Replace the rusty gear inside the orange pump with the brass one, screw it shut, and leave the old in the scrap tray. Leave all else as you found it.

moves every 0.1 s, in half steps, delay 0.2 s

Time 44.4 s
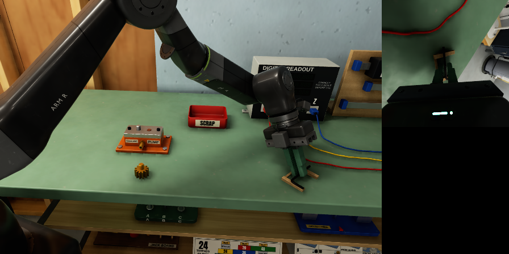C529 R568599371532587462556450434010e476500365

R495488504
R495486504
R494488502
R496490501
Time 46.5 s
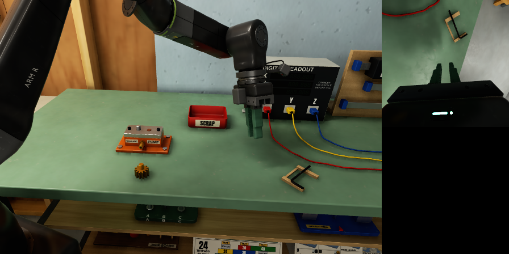C529 R538579383512594469522467408018e457483364

R432500519512534499500
R432500519513534501500
R431500518513532501500
R430496519514532499500
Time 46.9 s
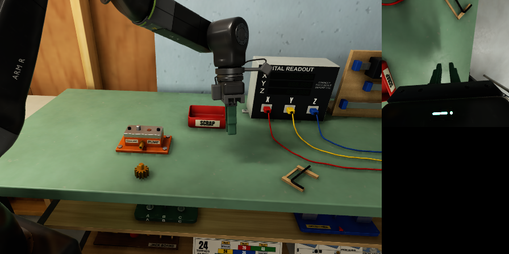C529 R523580388506597476498476403018e449478362

R431496520514532499500
R432496522513532501500
R433496524512532499500
R433496524513532498500
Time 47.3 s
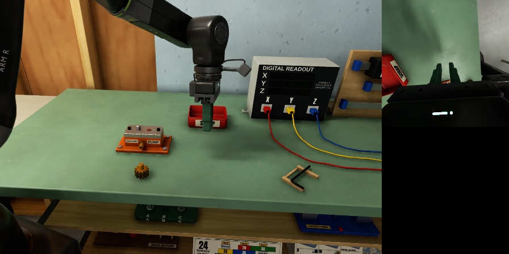C529 R508579393502599485474486405018e441473359

R432498522513532501500
R434500521513532501500
R433506524512532499500
R432516522507534500500
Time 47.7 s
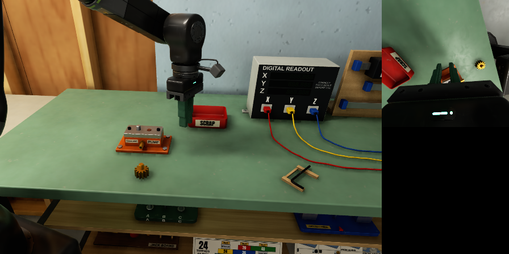C529 R494579398500600494451495413018e433469356

R435524520506532501500
R450524516503524500500
R468518511502516499500
R485510506500508500500
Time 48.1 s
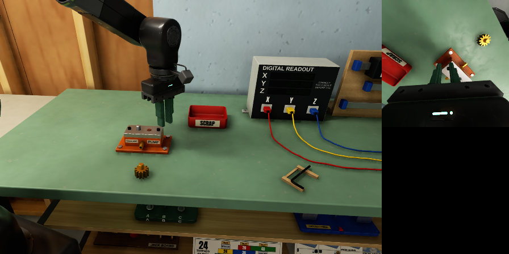C529 R480583404500600500431500428018e426466355

hold
hold
hold
hold
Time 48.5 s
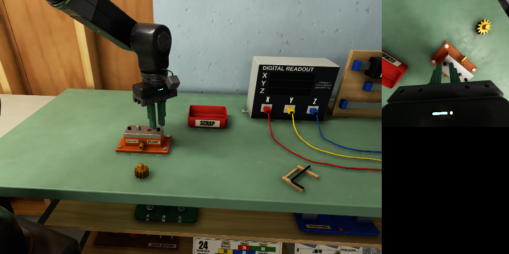C529 R475585406500600500425500433018e425467356

hold
R500500497
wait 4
R499500498
R499502498
R500504497500502500500
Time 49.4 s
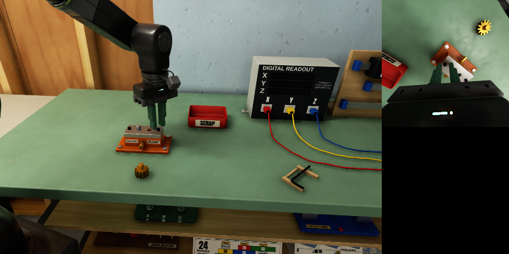C529 R476585405500600500425500433018e425467356

R500504497
R502504499
R502504499
R499504498
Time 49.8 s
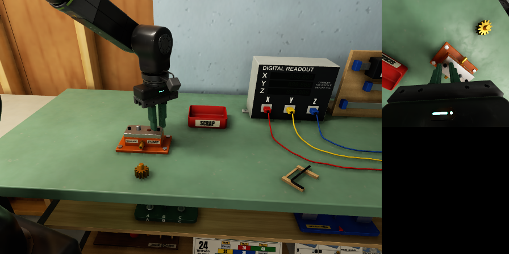C529 R476587405500600500425500434018e426467356

R498504497
R498504497
R499504498
hold
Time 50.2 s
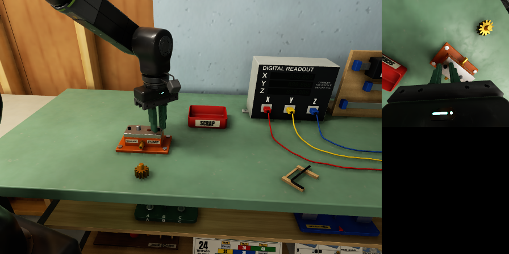C529 R476588405500600500425500434018e426467357

R497502500
R497504500
R499504498
R499498498
hold
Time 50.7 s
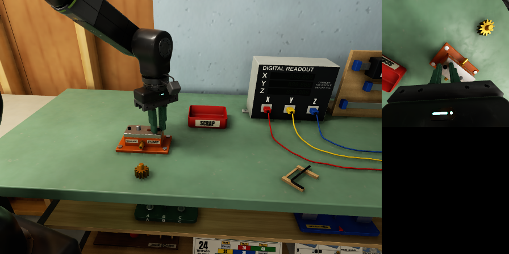C529 R476588405500600500425500434018e426468358

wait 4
R498498501503500500500
hold
hold
R499498498500500500497
hold
